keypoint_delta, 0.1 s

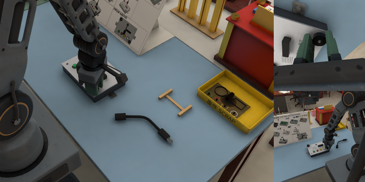R -102 729 651, 0 100 0, -32 0 -95, 26. Base. Camera 787, 3 75 66, 100 -4 0

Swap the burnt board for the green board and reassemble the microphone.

R501500501493500475506500526 B500500500
